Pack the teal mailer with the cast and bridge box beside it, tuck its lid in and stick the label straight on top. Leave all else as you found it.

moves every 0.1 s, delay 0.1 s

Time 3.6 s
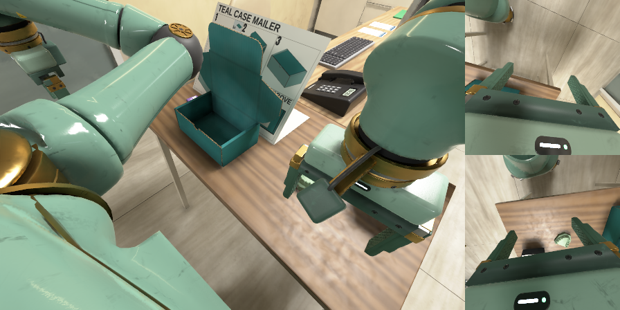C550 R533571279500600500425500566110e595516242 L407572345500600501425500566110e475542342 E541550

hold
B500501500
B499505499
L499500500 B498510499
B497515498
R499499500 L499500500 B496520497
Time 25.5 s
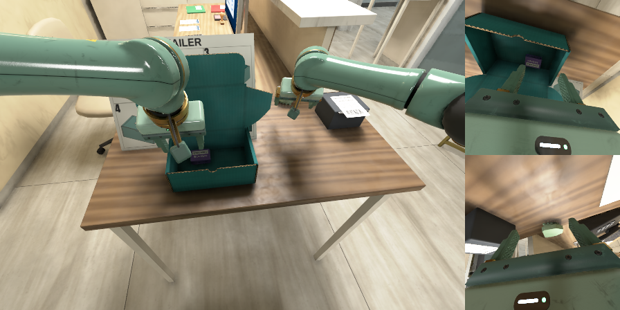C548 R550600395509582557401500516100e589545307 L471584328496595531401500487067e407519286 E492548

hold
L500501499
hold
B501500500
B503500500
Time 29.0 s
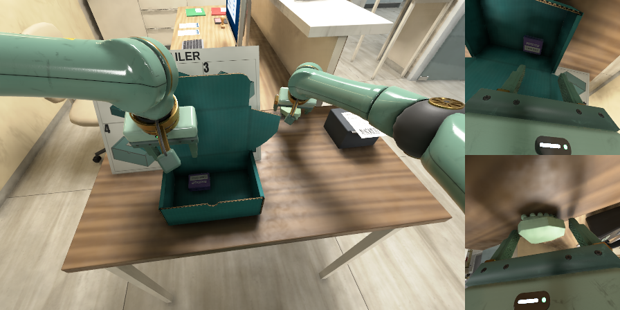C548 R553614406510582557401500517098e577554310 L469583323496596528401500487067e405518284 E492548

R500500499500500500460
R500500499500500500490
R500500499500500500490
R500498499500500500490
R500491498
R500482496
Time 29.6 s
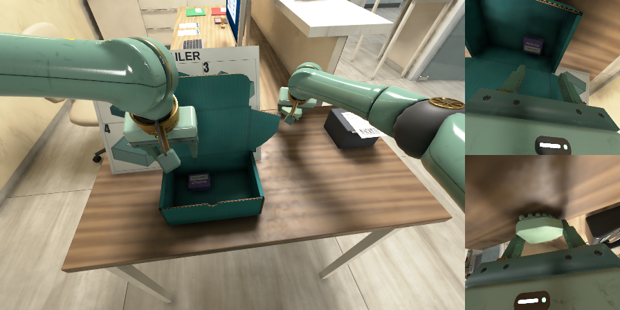C548 R553614406510582557401500517070e577554310 L469583323496596528401500487067e405518284 E492548

R501474489
R503468483
R503466481e526479494
R502469482
R501481488
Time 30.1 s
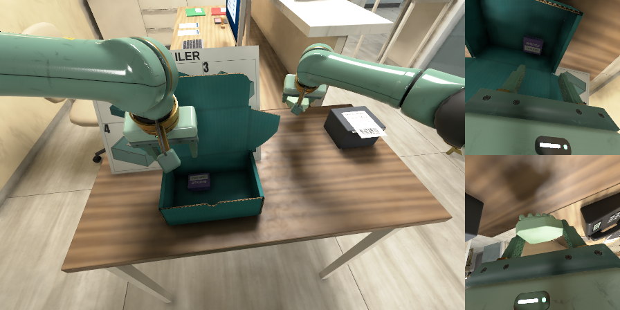C548 R553599399510581557401500517070e587546308 L469583323496596528401500487067e404518284 E492548

hold
R500498499
hold
B499500500
B490501499
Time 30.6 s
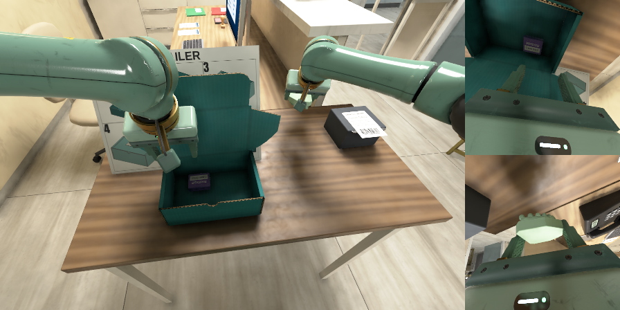C548 R554596397510582557401500517070e590543307 L469583323496596528401500487067e405518284 E492548

B475502499
B462502498
B456502498
B459503498
B470502498
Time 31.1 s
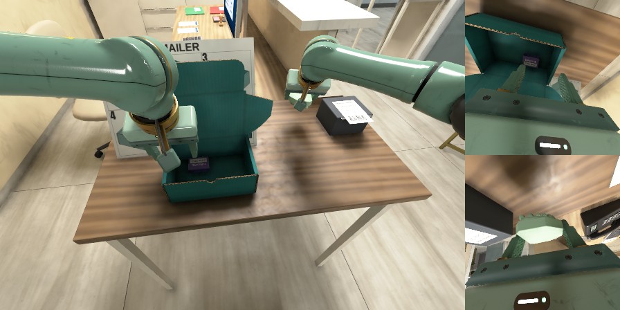C548 R554595397510582557401500517070e590543310 L469583324496596528401500487067e404518287 E492548

B485501499
hold
hold
hold
hold
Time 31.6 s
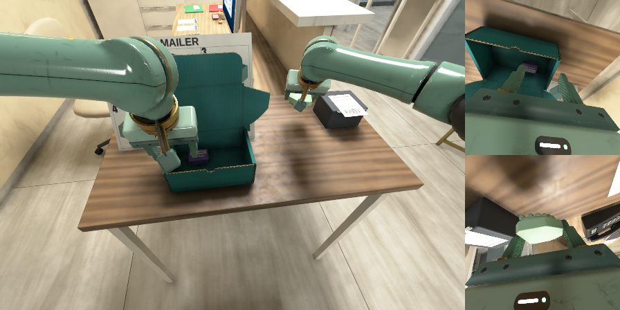C548 R554596397510582557401500517070e591543306 L469583323496596528401500487067e405518283 E492548

hold
hold
R499493478494504508500 L501497502502502491533
R498487455488508517500 L502493503504505481500
R498484445486509520500 L501491503505505477500
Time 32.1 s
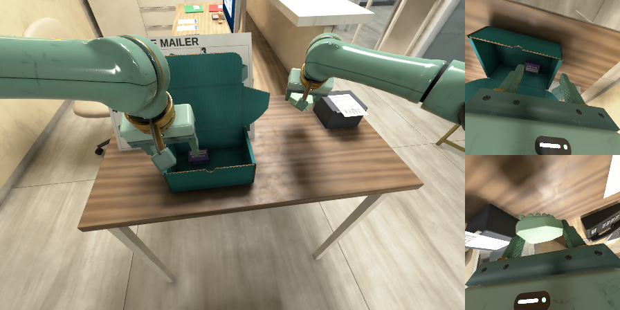C548 R553595393507584554402496519070e593542305 L469583324501596529401505488072e402519282 E492548

R497486445485509520500 L501491504506505478500
R495487449485509521500 L501491504506505478500
R490486452485509521500 L502491503505506477500
R483486455485509520500e518493485 L502492503505506477500
R477487460485509520500 L503492503506505478500
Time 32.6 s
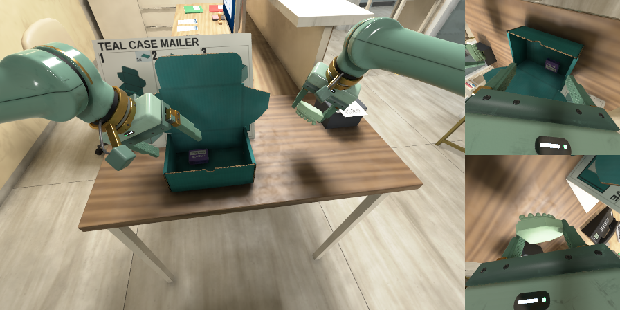C548 R550587363478593530416466542070e610539295 L470578326547581535413549502100e384534272 E492548

R471488466485509520500 L504493503506505478500
R467489471485509520500 L504493503505505477500
R463489476485509520500 L504494503505505477500
R459490480486509520500 L505494503505506477500
R455492483487509520500 L507495503505506477500
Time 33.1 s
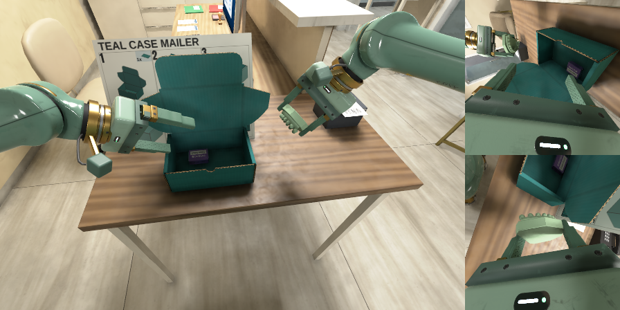C548 R535581349451586514437455564070e614539292 L472575328575555537438577514100e376549261 E492548

R452493485486509521500 L507496504505505478500
R449493487486509521500 L506496503505505478500
R448492489487509520500 L505496502505505478500
R447492489487509520500 L503497501504503486500
R447492490487509520500e483514511
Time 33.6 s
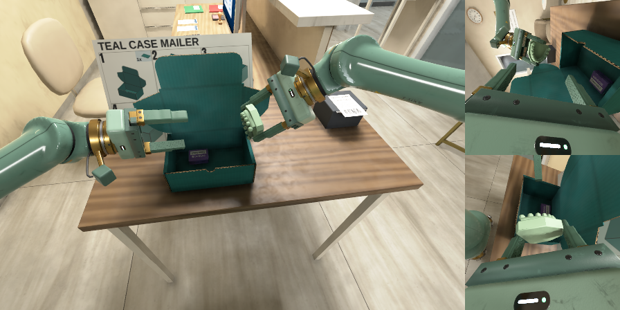C548 R509577341425566505467456583070e609545296 L475572330593517531474593527100e379570256 E492548

R448492490487509520500e481515511
R453492490487509519500e482516509
R471495493492506513500
R490498496
hold
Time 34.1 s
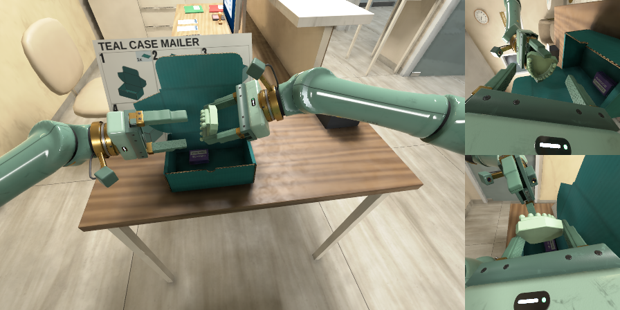C548 R485574337409540506492469595070e600552301 L475572330594512531479594528100e381573256 E492548

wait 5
R500499499
hold
hold
L510500503500500499500
L520501506
L523502507
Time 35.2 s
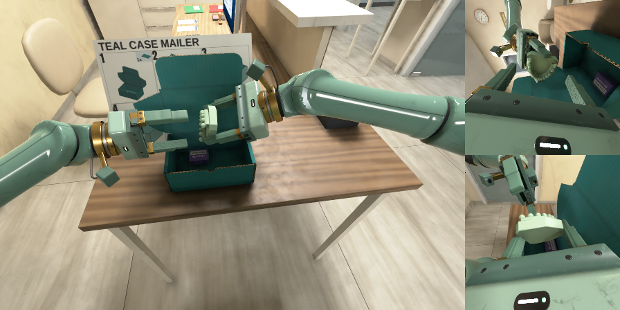C548 R484574337408539506493469595070e600552301 L477572331594511531479594528100e382573257 E492548

L521501507500499500500
L518501506
L515501504
L509500502
hold
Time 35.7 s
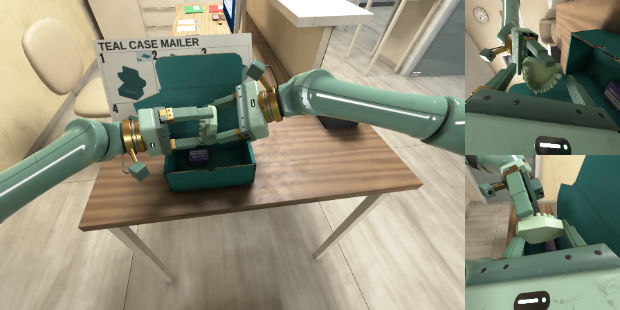C548 R484574337408539506493469595070e600552301 L488574334594511531480594528100e388575264 E492548

hold
hold
L501500500500500500460
L503500500500500500460
L502499500500500500460
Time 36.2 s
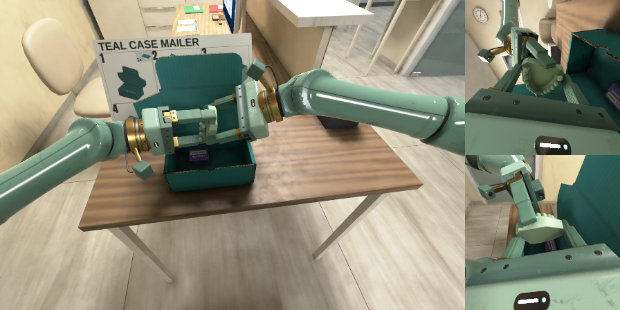C548 R484574337408539506493469595070e600552301 L489574335594511531480594528074e388575264 E492548

L501500499500500500490
L501500499500500500490
L501500500500500500490
hold
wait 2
R499499499500500500522
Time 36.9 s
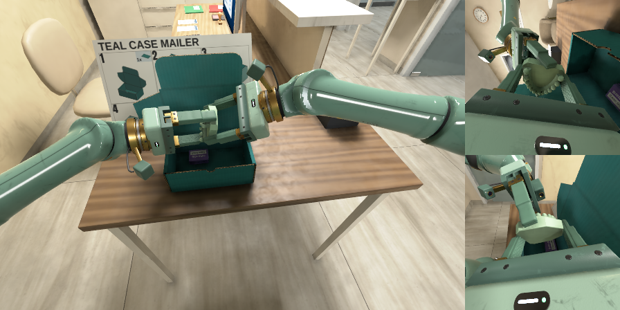C548 R484574337408539506493469595070e600552301 L489573335594511531480594528074e389575265 E492548

hold
R500499499
hold
hold
L500499499
R511496499
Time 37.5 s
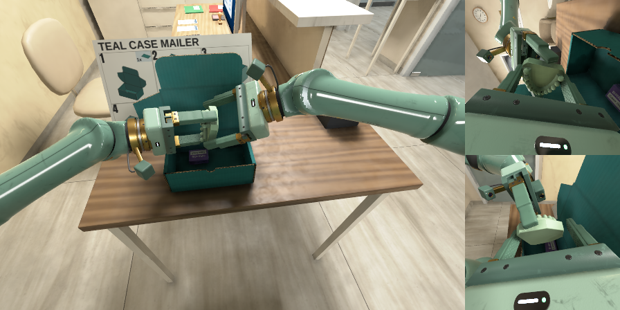C548 R484574337408539506493469595092e600552301 L489574335594511531479594528074e389575265 E492548

R530488499
R541484499501498500500
R540486497503495499500
R532491495507491498500 L500501500498499506500
R523496493511487497500 L500504500495498516500e488454515
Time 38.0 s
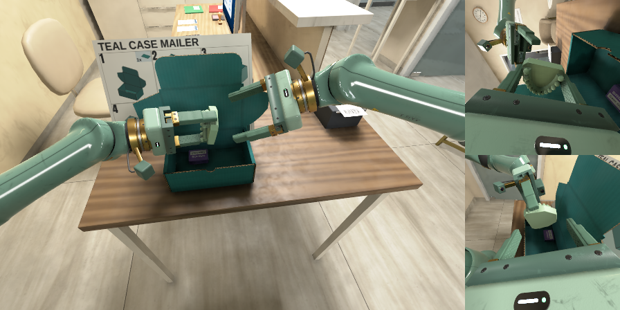C548 R501568336409540503488466593092e610551294 L489574335594512531478594527074e389575265 E492548

R517499491514484496500 L499505501493496523500e490435521
R515501491515481495500 L497506502493495525500e497433520
R513503490516480495500 L496506502493495525500
R512503490517480495500 L496506502492495525500
R512504491517480494500 L498506501492495526500
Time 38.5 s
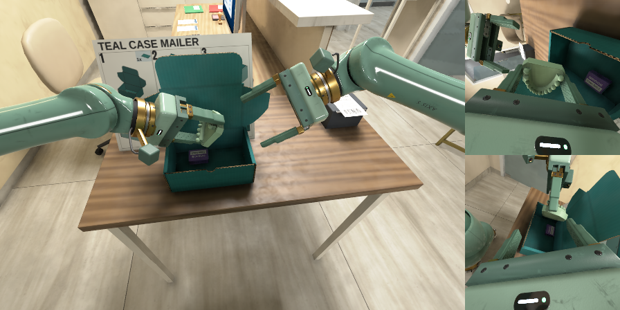C548 R510569331414549487458445572092e612552292 L488577336578553534440579513074e387546274 E492548

R513503492517480494500 L500506502492495526500
R513503491517479494500 L502506503492495525500
R513503491517480494500 L503507502492495525500
R512503491516480495500 L504507501492495525500
R513504492516480495500 L505507500493495525500
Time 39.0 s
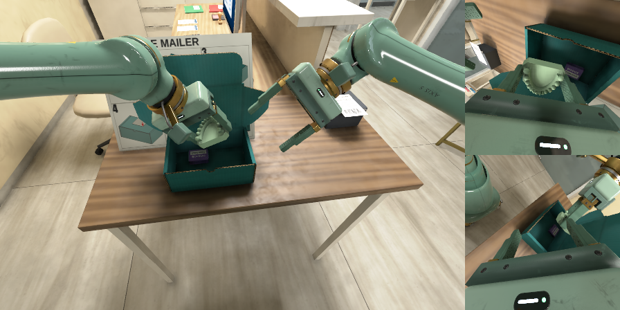C548 R517571327427564475432434531092e610550294 L488581337541587529410543496074e402524284 E492548

R514504493517480494500 L506507501493496524500
R513503493517480494500 L506508501493496523500
R513503493517480494500 L505512500494497519500
R513503494517480495500 L504519500496498512500
R513503494517480495500 L502518499498499506500
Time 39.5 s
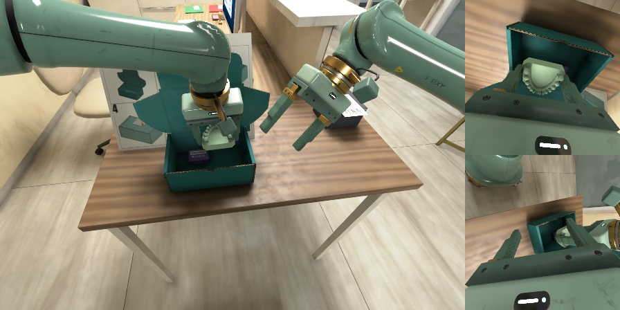C548 R524573324445579473423439481092e609548295 L491587338501598519401503487074e429515291 E492548

R513503494517480494500 L501509499
R514502493517480494500
R514502493517480494500
R513502494517480494500
R512502495516480494500
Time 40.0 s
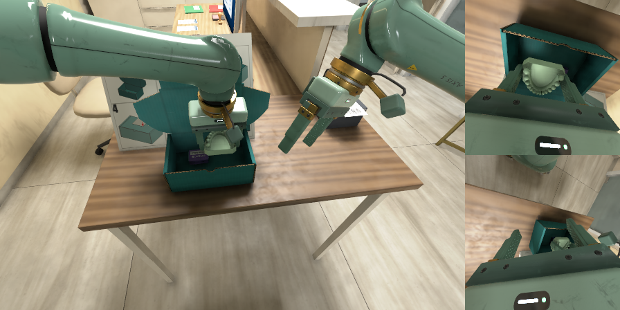C548 R532575321462591483433460437092e611546294 L491591338497598517401500486074e434517292 E492548

R512502495516480495500
R513502496517480495500
R513501496517480494500
R511501496517480494500
R508501497513484496500
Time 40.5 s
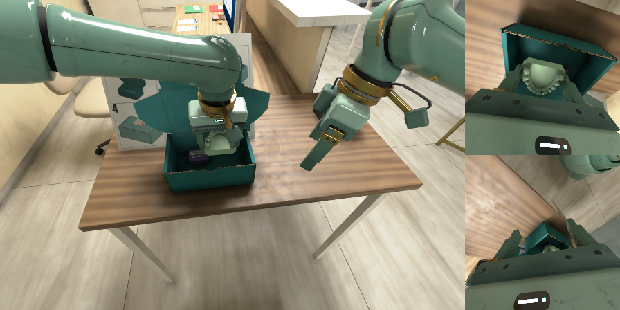C548 R538576319474596499458488410092e615546291 L491591338498598517401500486074e434517292 E492548

hold
hold
R500499500500500500500
hold
hold
L501514498
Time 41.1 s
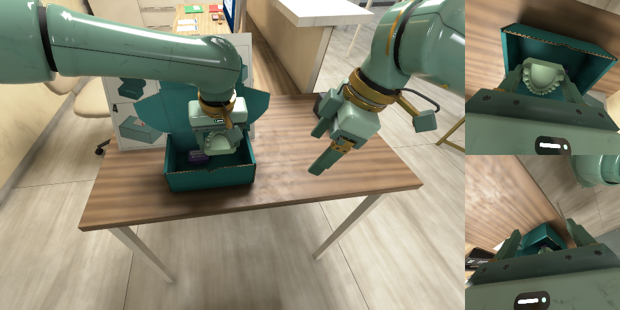C548 R540576318477597507471500404092e616547289 L491591338498598517401500486074e434517292 E492548

L501528497e504510503
L501533497e505514504
L500531498e503516504
L499529498e501518504
L499525499
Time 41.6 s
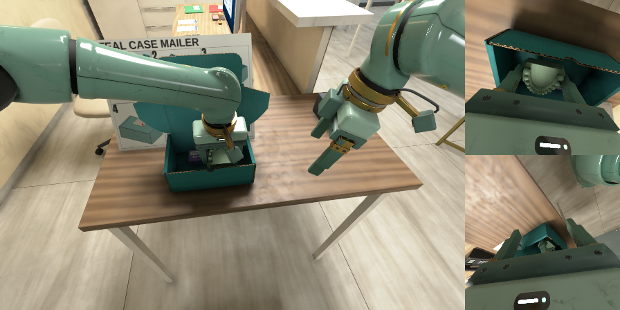C548 R540577319477597507471500404092e616547289 L492604338497598517401500486074e435523294 E492548

L500519499
L500514499
L500507499
hold
hold
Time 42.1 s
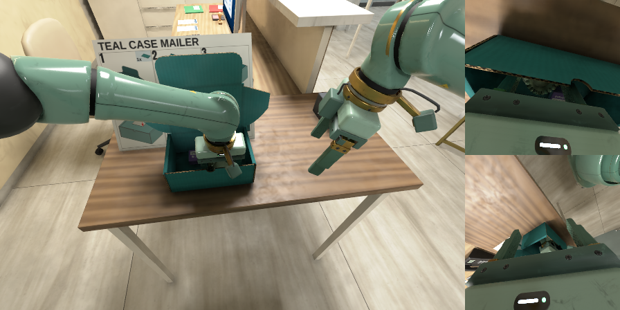C548 R540576318477597507471500404092e616547289 L492614337498598517401500486074e436529295 E492548

L500499499500499500514
L500499499500499500512
hold
hold
L500492499
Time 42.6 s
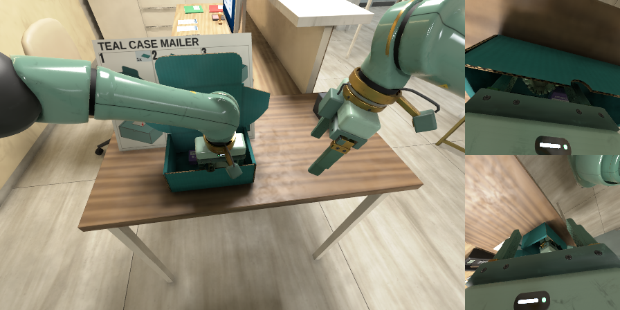C548 R540576318477597507471500404092e616547289 L492614337498598518401500485086e436529295 E492548

L500480500
L500469500
L500462500
L499459500
L497458500
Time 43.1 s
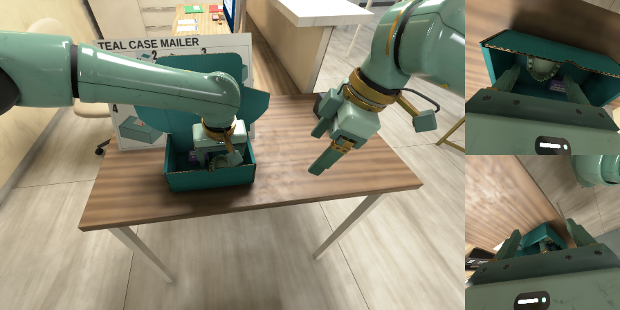C548 R540576318477597507471500404092e616547289 L492602337498598518401500485086e435522294 E492548

L491459498
L480464497
L479475497
L488489498
hold
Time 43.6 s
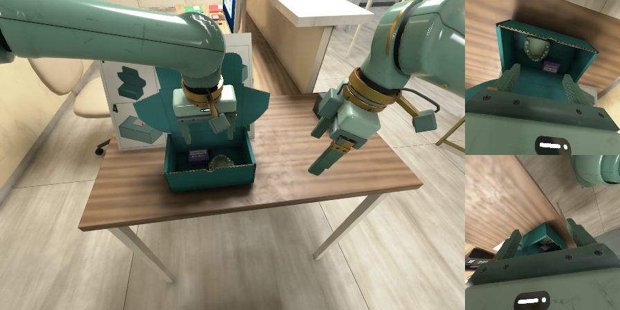C548 R540576318476597507471500404092e616547289 L485583337498598518401501485086e427511289 E492548

hold
hold
R496495520501495504460 L490494501499511501460
R492491541501490509460 L481489503498522502460
R490491548501488510460 L476488505497525502473
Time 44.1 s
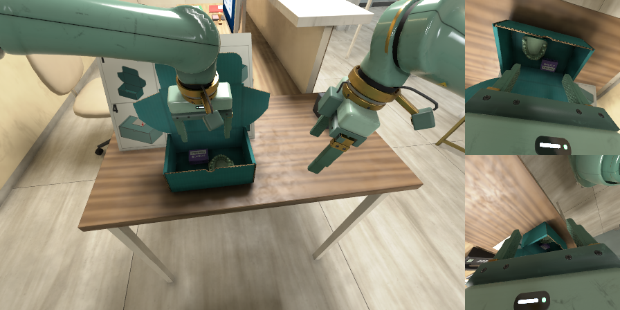C548 R539576322474596507474500403086e615547290 L483581337498598517400500491071e425511289 E492548

R490491547501487510489 L476488505497525502500
R490488547501487511500 L477488505498526502500
R490487547502488511500 L477489504498526502500
R490488547502488511500 L477488504497525502500
R490490545502489511500 L477487504497525502500
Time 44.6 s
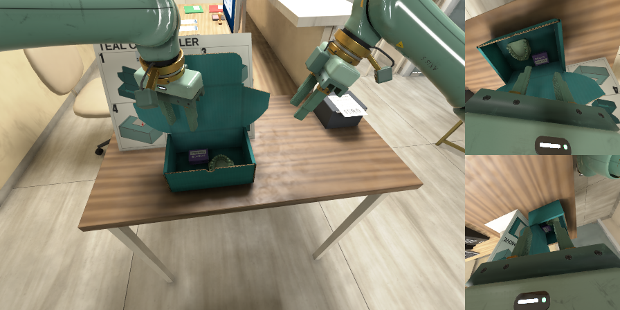C548 R534570348455589499498497400044e603551299 L470575340502599513408497539044e413515287 E492548

R488495538502491509500 L477487504498525502500
R485502529502493507500 L477487504498525502500
R481512516502495504500 L476487503498525503500
R478520504 L477488503497525503500
R480521498 L477489504497525502500
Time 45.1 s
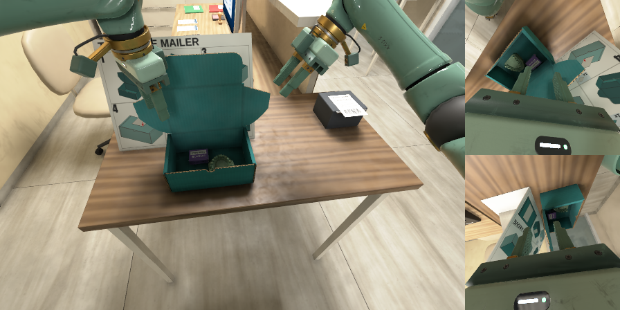C548 R527570365443582491515499401044e585550308 L458568342503600507436497577044e407518285 E492548

R484517497 L477489505498525502500
R491510498 L476488507498524502500
L478489510498522502500
R500500499 L483495517499516502500
L490502523499509501500
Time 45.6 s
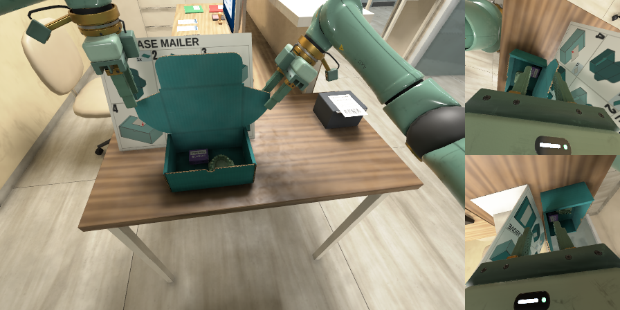C548 R520578365443582492515500401044e582556308 L445562346502600501477500597044e406520285 E492548

L498515519500504501500
L504526510
L504528504
L502524501
L501514499e498504501
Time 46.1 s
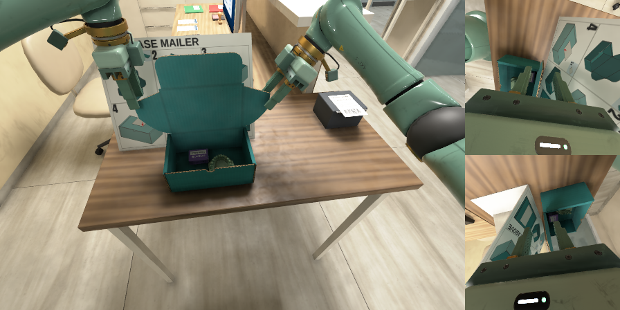C548 R520578365443582492515500401044e583556308 L444571354501600500486500599044e411526289 E492548

hold
hold
hold
R500499499500500500460 L500500500500500500460
R500499499500500500460 L500500499500500500460
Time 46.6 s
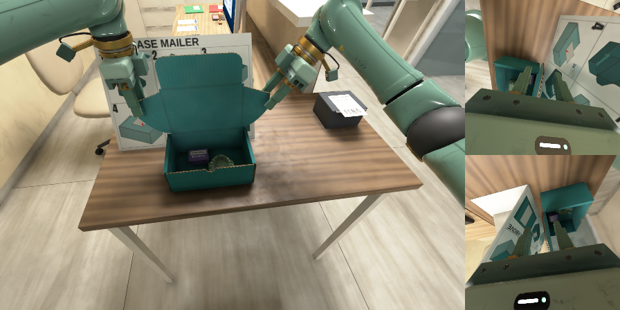C548 R520578365443582492515500401044e583556308 L444575354500600500486500599044e411528289 E492548

R501499499500500500473 L500500499500500500468
hold
hold
hold
R500500499500502500500 L500500499500498500500
R501500495500509500500 L501500495500491500500
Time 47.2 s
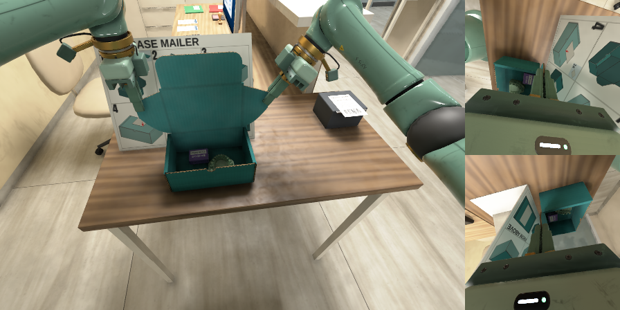C548 R520578365443582492515500401002e583556308 L444575354500600500486500599002e411528289 E492548

R502500491500517500500 L502500492500483500500
R501500488500523500500 L504500489500477500500
R499500486500526500500e526512485 L505500488500473500500
R497499484500528500500e522509486 L507500487500471500500
R496499484499529500500 L508499488499470499500
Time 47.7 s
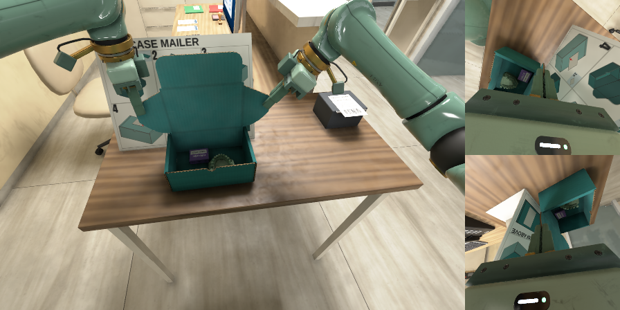C548 R520578360444582511481501402002e594561302 L445575350500600501455499589002e407525287 E492548

R494499485499529500500 L509499489499470500500
R493500486500529500500 L510499490499470500500
R492500487500529500500 L511500490499470500500
R490500488499529500500 L511500492499470500500
R489500490499529500500 L512500493499470500500
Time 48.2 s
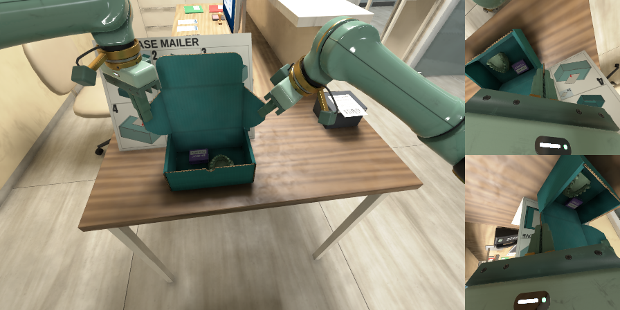C548 R517578353458582540432500427002e599560299 L451575344500600501414499551002e407519286 E492548

R489500492500528500500 L512500495500471500500
R489501493501527500500 L512501496501473500500
R489501494502526501500 L512502496503475500500
R489503493505523502500e476497511 L511504495506477499500
R491505492509519502500 L509506493509480499500
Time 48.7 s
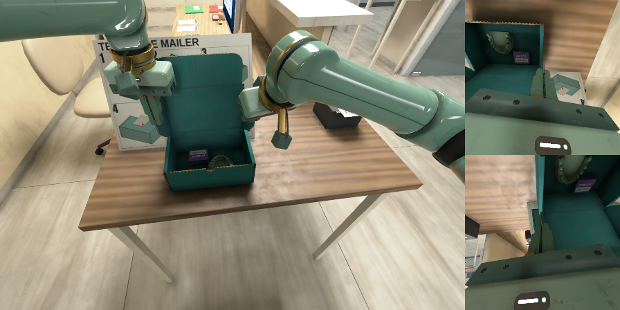C548 R511578348482580557405500470002e589555306 L457576341499600503400499502002e411514285 E492548

R494508490512515503500 L507508491513485500500e493487491
R497510490515511504500 L505510489516489501500
R499514489519506504500 L504513488519494502500
R501516489522502503500 L502515487522498502500
R502516491522501503500 L501517487522500503500
